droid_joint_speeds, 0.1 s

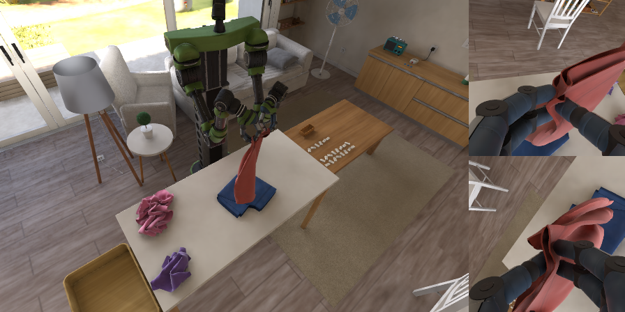R joints 0 46 121 41 -107 160, 616 -148 1316, 38 22 -90, -55 -73 -41, 0, tips 0 -2 144, 12 14 145, -12 14 146. L joints -10 25 136 54 -95 113, 560 -15 1272, 70 -37 -61, -25 -93 27, 0, tips 0 16 143, 12 0 145, -12 2 145. Torso joints 656. Base. Camera 1282 -689 2140, -56 36 -75, 50 87 5

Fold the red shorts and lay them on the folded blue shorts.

[-0.13, 0.14, -0.28, -0.14, 0.13, -0.06, 1.00, 0.000, 0.000, 0.000, 0.000, 0.000, 0.000, 0.000, 0.000, 0.000, 0.18, 0.15, -0.22, 0.16, -0.01, -0.09, 1.00, 0.000, 0.000, 0.000, 0.000, 0.000, 0.000, 0.000, 0.000, 0.000, 0.000, 0.000, 0.000, 0.00]
